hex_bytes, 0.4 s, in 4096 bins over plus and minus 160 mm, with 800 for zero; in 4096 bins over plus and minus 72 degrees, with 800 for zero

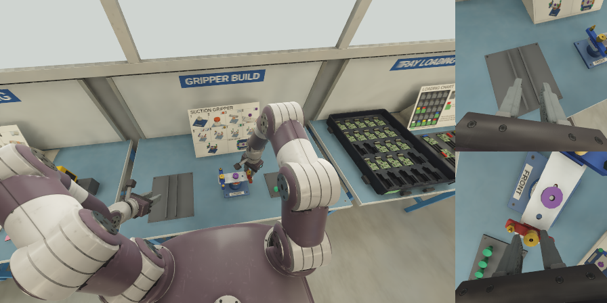R 113 755 444, -1 100 2, -71 -2 70, 31. L -311 689 282, 22 75 62, 94 1 -35, 32. Base. Camera 889, 0 80 60, 100 0 0

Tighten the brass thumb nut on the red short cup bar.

8048028028038012C2AAC800800800800800800A86800800800
